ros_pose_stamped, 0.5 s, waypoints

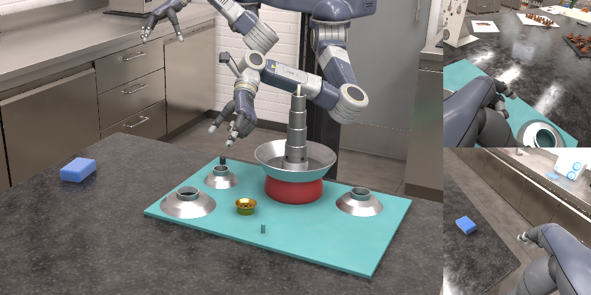R 473 -153 334, 24 34 -91, 82 -57 0, 96, tips 15 -12 123, 21 106 124, 4 106 125, -13 107 122, -28 104 102. L 632 353 193, 67 -13 -73, -19 -98 0, 58, tips 15 3 124, 15 -96 125, 6 -44 74, -10 -40 66, -22 -39 59. Base. Camera 1536 1494 776, -57 -72 -39, -78 62 0
right_pose: {position: {x: 0.4730, y: -0.1529, z: 0.3343}, orientation: {x: -0.865, y: -0.454, z: -0.189, w: 0.099}}
right_gripper: {position: 0.0960}
right_thumb: {thumb_x: 0.0150, thumb_y: -0.0120, thumb_z: 0.1231}
right_index: {index_x: 0.0211, index_y: 0.1056, index_z: 0.1242}
right_middle: {middle_x: 0.0040, middle_y: 0.1062, middle_z: 0.1253}
right_ring: {ring_x: -0.0125, ring_y: 0.1067, ring_z: 0.1216}
right_little: {little_x: -0.0281, little_y: 0.1044, little_z: 0.1022}
left_pose: {position: {x: 0.6317, y: 0.3531, z: 0.1935}, orientation: {x: 0.925, y: -0.088, z: 0.368, w: 0.035}}
left_gripper: {position: 0.0578}
left_thumb: {thumb_x: 0.0151, thumb_y: 0.0029, thumb_z: 0.1243}
left_index: {index_x: 0.0154, index_y: -0.0959, index_z: 0.1253}
left_middle: {middle_x: 0.0063, middle_y: -0.0438, middle_z: 0.0740}
left_ring: {ring_x: -0.0099, ring_y: -0.0405, ring_z: 0.0664}
left_little: {little_x: -0.0216, little_y: -0.0386, little_z: 0.0591}
base: {forward: 0.0000, left: 0.0000, turn_left: 0.000}

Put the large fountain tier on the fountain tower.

right_pose: {position: {x: 0.4727, y: -0.1526, z: 0.3345}, orientation: {x: -0.865, y: -0.454, z: -0.189, w: 0.099}}
left_pose: {position: {x: 0.6943, y: 0.3339, z: 0.0778}, orientation: {x: 0.931, y: -0.080, z: 0.356, w: 0.028}}
left_gripper: {position: 0.0577}
left_thumb: {thumb_x: 0.0151, thumb_y: 0.0030, thumb_z: 0.1243}
left_index: {index_x: 0.0154, index_y: -0.0961, index_z: 0.1253}
left_middle: {middle_x: 0.0063, middle_y: -0.0439, middle_z: 0.0741}
left_ring: {ring_x: -0.0100, ring_y: -0.0401, ring_z: 0.0661}
left_little: {little_x: -0.0213, little_y: -0.0388, little_z: 0.0584}
base: {forward: 0.0001, left: 0.0000, turn_left: 0.000}
